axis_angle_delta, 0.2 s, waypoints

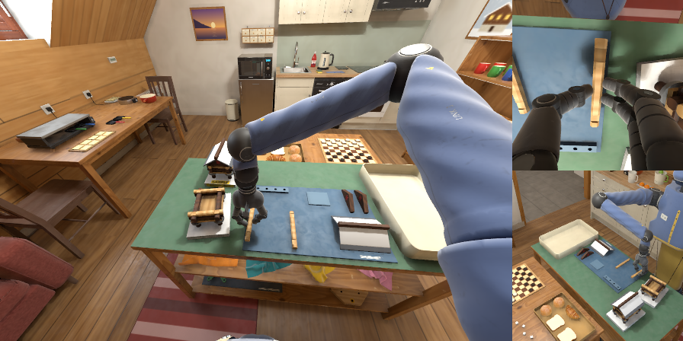R 535 27 881, 0 0 -100, 7 100 0, 13, tips 0 -19 176, 15 17 178, -15 16 178. Base. Camera 142 -29 1480, 76 5 -65, 4 -100 -2

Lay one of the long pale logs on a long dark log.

position: 0.4 1.6 4.8; rotation: 0.55 0.66 0.52 0.7; gripper: 0.1; thumb: 0.0 1.1 -0.4; index: 0.0 -0.8 -0.3; middle: 0.0 -0.9 -0.3
base: 0.0 0.0 0.0
